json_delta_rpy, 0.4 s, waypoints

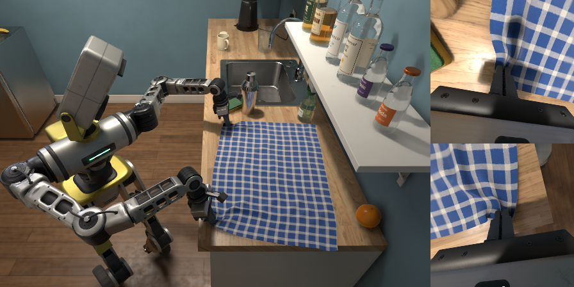R 470 173 928, 25 19 -95, 61 -79 0, 2. L 150 596 926, 19 17 -97, 66 -75 0, 2. Camera 859 -202 1775, -52 52 -68, 71 71 0

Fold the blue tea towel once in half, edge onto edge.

{"right": {"position": {"x": -3.1, "y": -5.6, "z": 42.1}, "rotation": {"roll": 2.7, "pitch": -1.4, "yaw": 1.1}, "grip": 0.01}, "left": {"position": {"x": -7.9, "y": -7.4, "z": 43.8}, "rotation": {"roll": -0.2, "pitch": -2.1, "yaw": 0.3}, "grip": 0.00}}
